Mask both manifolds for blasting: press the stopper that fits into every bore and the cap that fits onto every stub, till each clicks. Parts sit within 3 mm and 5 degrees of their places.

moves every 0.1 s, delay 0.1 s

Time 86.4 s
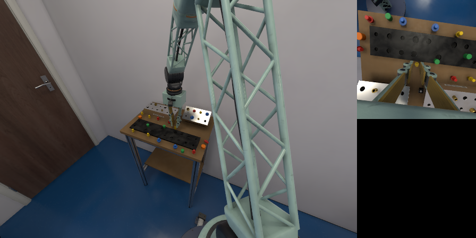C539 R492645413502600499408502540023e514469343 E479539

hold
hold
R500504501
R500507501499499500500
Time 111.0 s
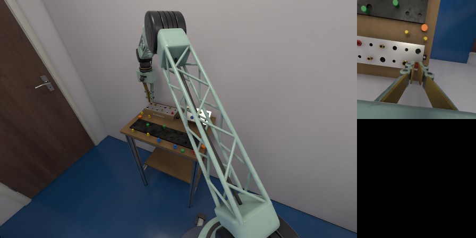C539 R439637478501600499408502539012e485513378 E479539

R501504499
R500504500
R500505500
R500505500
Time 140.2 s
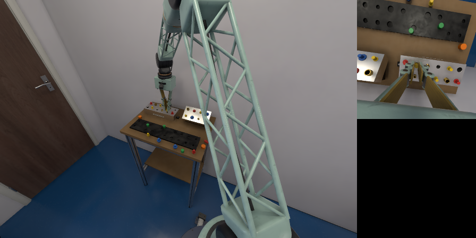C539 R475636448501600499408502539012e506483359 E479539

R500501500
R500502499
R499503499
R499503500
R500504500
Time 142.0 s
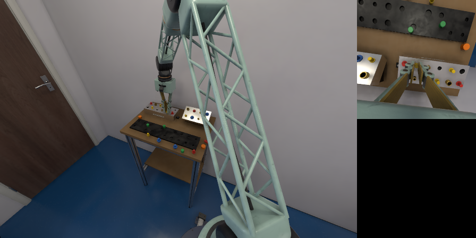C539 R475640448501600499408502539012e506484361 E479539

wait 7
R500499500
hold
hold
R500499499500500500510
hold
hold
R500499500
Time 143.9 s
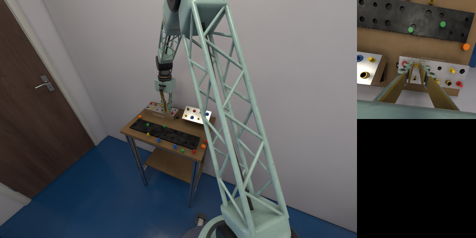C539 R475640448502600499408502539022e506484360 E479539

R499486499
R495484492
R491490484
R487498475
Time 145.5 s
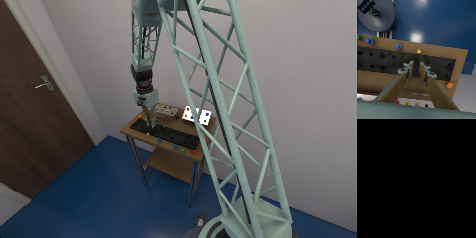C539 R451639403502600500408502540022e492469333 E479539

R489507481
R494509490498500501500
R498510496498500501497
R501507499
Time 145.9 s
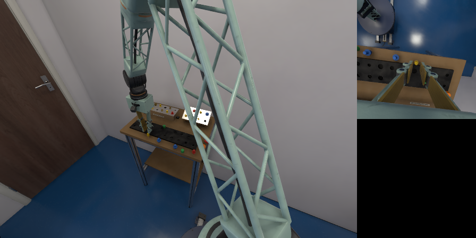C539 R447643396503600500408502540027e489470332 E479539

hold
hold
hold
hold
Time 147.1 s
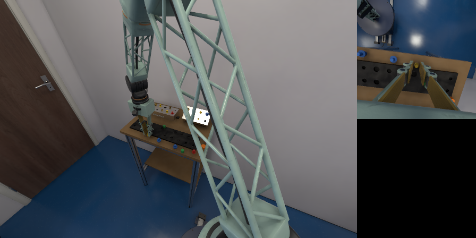C539 R447649396502600499408502540024e487473336 E479539

R500502500
hold
R500500500500500500486
hold
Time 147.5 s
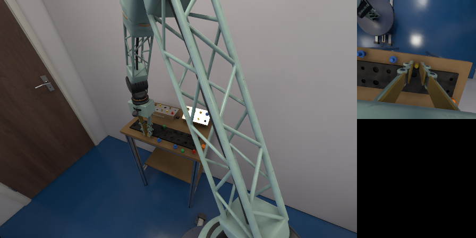C539 R447649396502600499408502540024e487473336 E479539

hold
hold
hold
hold
R500493500
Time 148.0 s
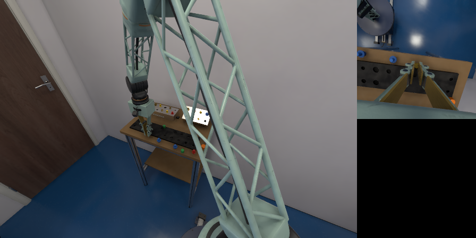C539 R447649396502600499408502540012e487473336 E479539

R501485501
R506480507
R512480515
R517483522
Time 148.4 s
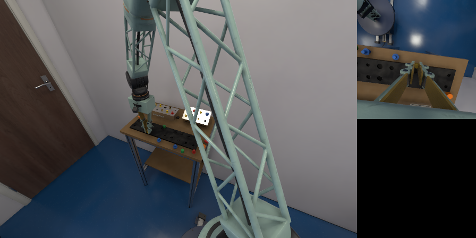C539 R449642399502600499408502540012e491470334 E479539

R520485526500500500500
R521487528
R521486529
R521486529
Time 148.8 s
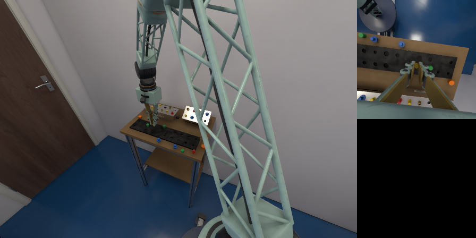C539 R458635411501600499408502539012e498469337 E479539

R521485529
R520486529
R520488529
R521494529
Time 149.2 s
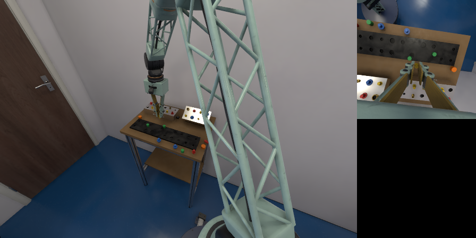C539 R467629424501600498408502539012e504470342 E479539

R522499530501499500500
R522503531
R523504530
R523505529
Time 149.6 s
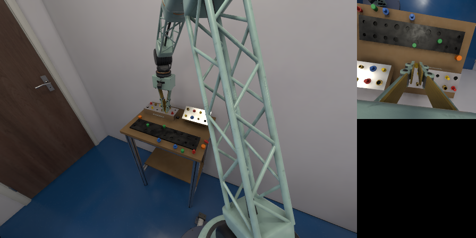C539 R477629438501600498408501539012e509475350 E479539

R524505530
R524504530
R522505529
R517506523
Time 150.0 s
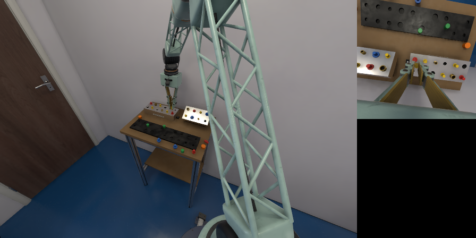C539 R487631451501600498408501539012e514480359 E479539

R511509516
R506511508
R503510503
R500507500
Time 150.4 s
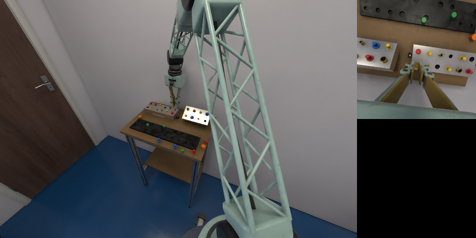C539 R491635456501600498408501539012e515484363 E479539

hold
hold
hold
hold
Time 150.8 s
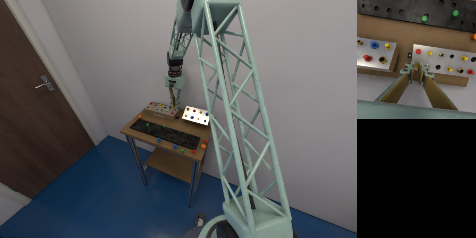C539 R491636455501600499408501539012e515484363 E479539

R500501500
R500503501
R500504501
R500504501
R500504500
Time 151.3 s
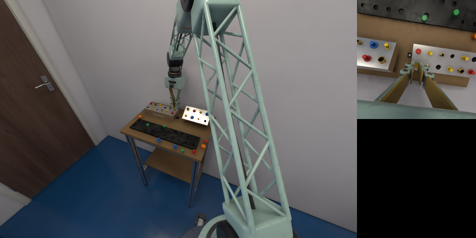C539 R491637456501600499408501539012e514484364 E479539

R500504500
R500504500
R500504500
R500504500
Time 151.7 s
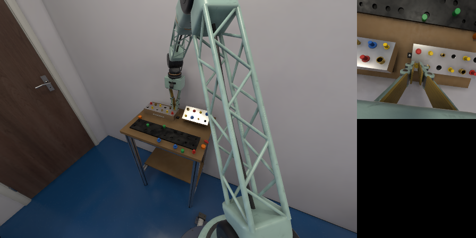C539 R491639456501600499408501539012e514485364 E479539

hold
R499502500
R499503500
hold
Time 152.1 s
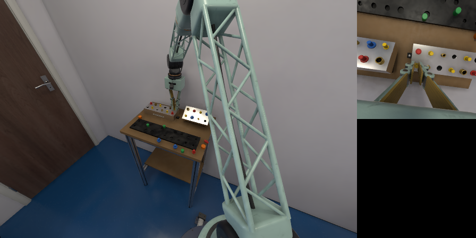C539 R491640456501600499408502539012e514485365 E479539

R500503501
R500504500
R500500500
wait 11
R500500501500500500510
hold
hold
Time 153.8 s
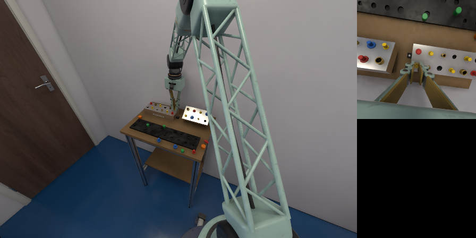C539 R491640456501600499408502539012e514486365 E479539

hold
hold
hold
hold
hold
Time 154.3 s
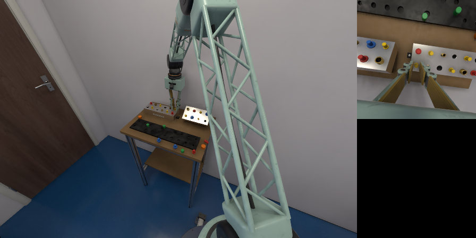C539 R491640456501600499408501539022e514486365 E479539

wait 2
R500491499
R499483497
R496482488
R492489479
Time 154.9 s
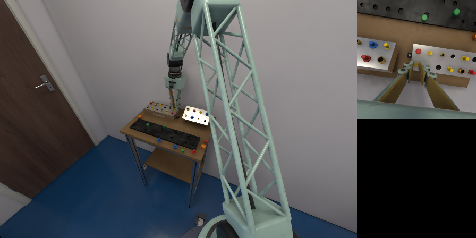C539 R490635455501600499408501539022e514482361 E479539

R488494469
R486497463
R485500460
R487500460
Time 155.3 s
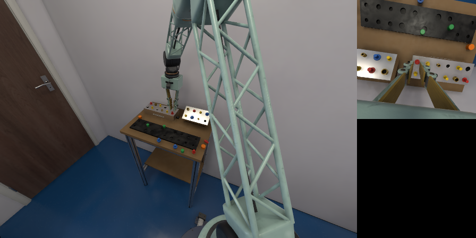C539 R485633440501600500408501539022e512474351 E479539

R487500460499501500500
R487500461499501500505
R486499462498500500500
R487499462
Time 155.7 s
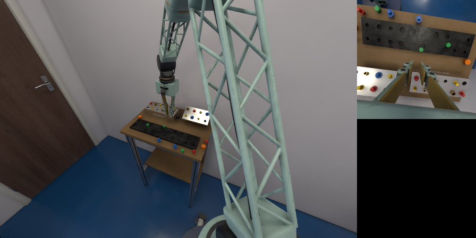C539 R479633423502600501408501540027e509468340 E479539

R487502463498500500497
R488505463
R487508463
R486510462
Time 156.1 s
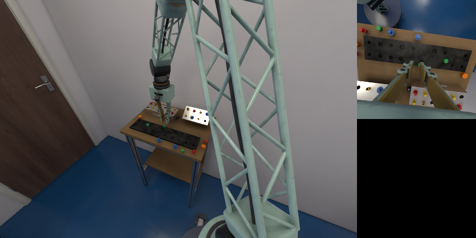C539 R474634406502600501408502540024e506464332 E479539

R486510462
R487509462
R489510469
R491511477
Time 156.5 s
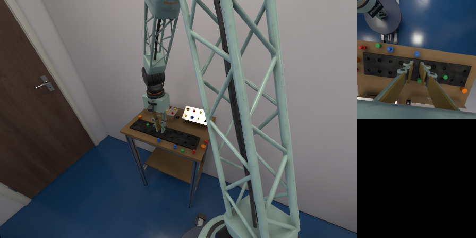C539 R468639389502600501408502540024e502462326 E479539

R495511487
R499511494
R500507500
hold
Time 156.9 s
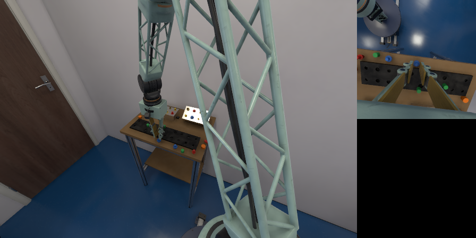C539 R466644384502600500408502540024e500463327 E479539

R500499500
hold
R500501500
R500504500
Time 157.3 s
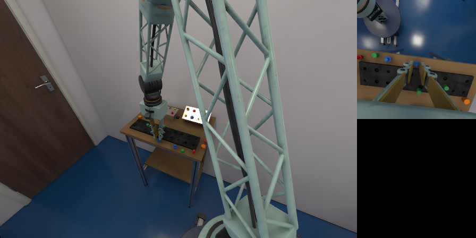C539 R466644384502600499408502540024e500463327 E479539

R500508500
R501510500
R501509500
R500508500
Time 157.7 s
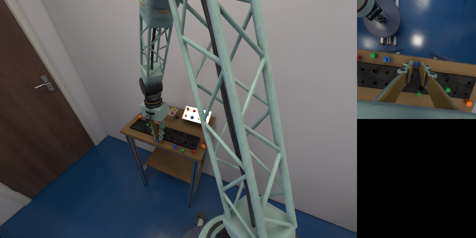C539 R466648384502600499408502540024e498465330 E479539

R500506500
R500503500
R500501500
R500501500500500500487
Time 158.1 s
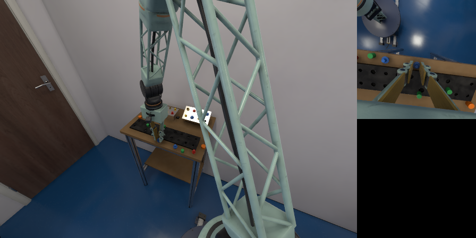C539 R466649385502600499408502540024e498466331 E479539

hold
hold
hold
hold
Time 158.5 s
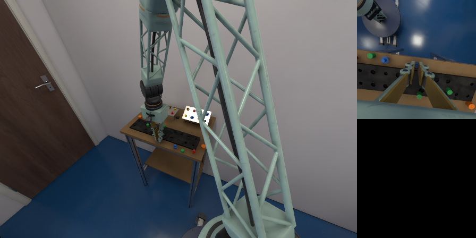C539 R466650385502600499408502540012e498466331 E479539

hold
R500492500
R499485502
R496484510
R492488521
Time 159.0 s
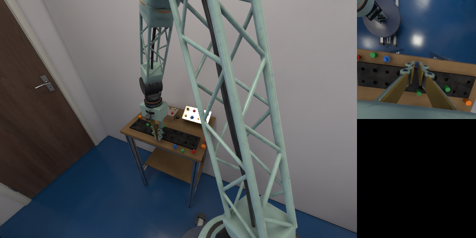C539 R466645386502600500408502540012e499464329 E479539

R489491529
R487494534
R485497537
R484496538
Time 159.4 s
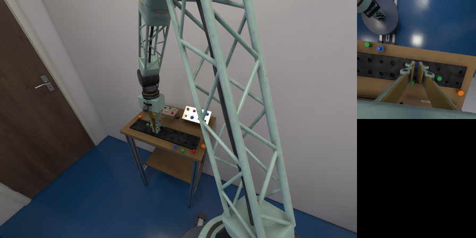C539 R460641401502600498408503539012e497468335 E479539

R485495537
R486495537
R487495536
R486495536
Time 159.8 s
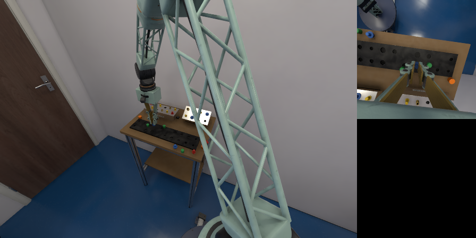C539 R453639417502600498408503540012e494474343 E479539

R486495537
R486495537
R486496536
R486497535
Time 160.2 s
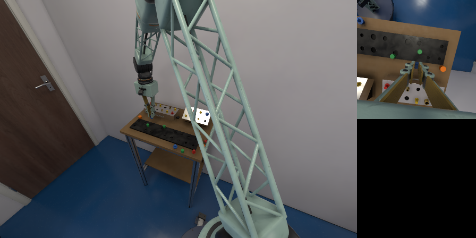C539 R447636433502600498408503539012e491482351 E479539

R486496536
R486496536
R486496536
R486496537
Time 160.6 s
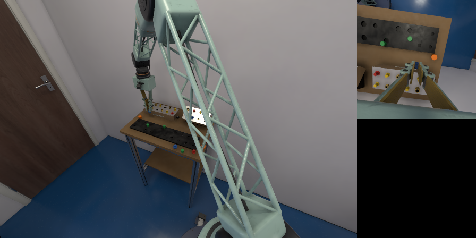C539 R441634449502600498408503539012e487491360 E479539

R486496537
R486497535502499501500
R489501528
R493505520
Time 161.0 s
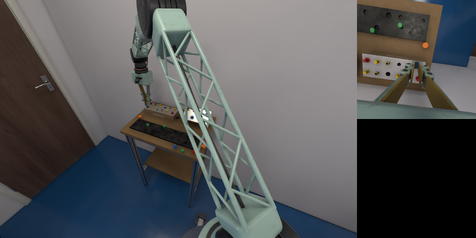C539 R435633463502600498408503539012e484502369 E479539

R496509511
R499511504
R500507500
hold
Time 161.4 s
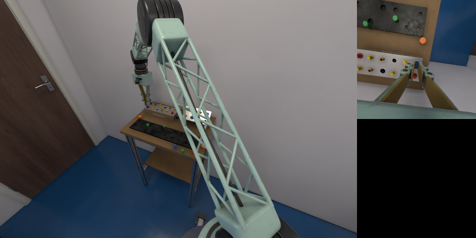C539 R434637466502600499408502539012e483505371 E479539

hold
hold
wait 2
R500501499
R500502499
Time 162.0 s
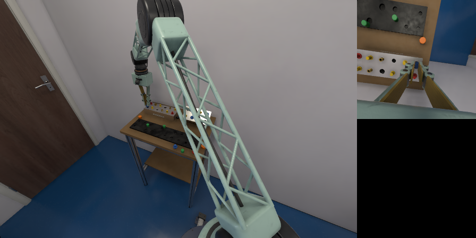C539 R434637466502600499408502539012e483505371 E479539

R500503500
R500504500
R500504500
R500504499
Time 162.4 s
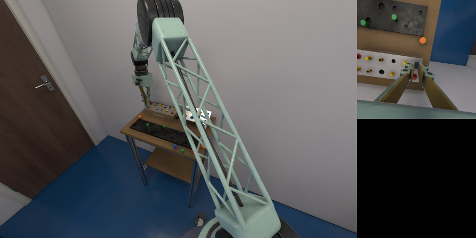C539 R434638466502600499408502539012e483505371 E479539

R501503500
R501503500
hold
R500502499
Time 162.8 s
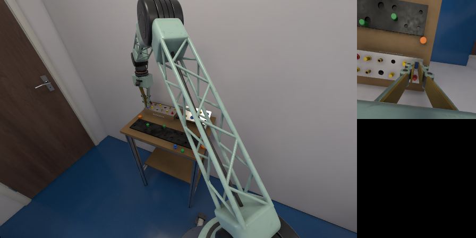C539 R434639466501600499408502539012e483505371 E479539

hold
R500502500
hold
R500502500
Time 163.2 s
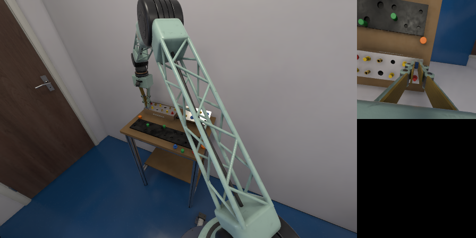C539 R434640466501600499408502539012e482506371 E479539

R500503500
hold
R501504500
hold
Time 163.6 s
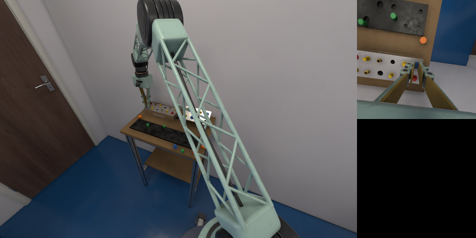C539 R434640466501600500408501539012e482506372 E479539

R501504500
R501504500
R500505500
R500505499
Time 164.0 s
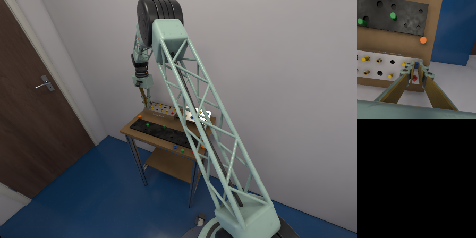C539 R434641466501600500408501539012e482506372 E479539

R500500500
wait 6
R501499500
hold
hold
hold
R500499499500500500509
hold
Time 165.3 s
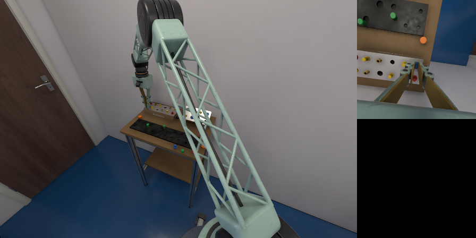C539 R434641466501600499408501539012e482506371 E479539

hold
hold
hold
hold
R500492500
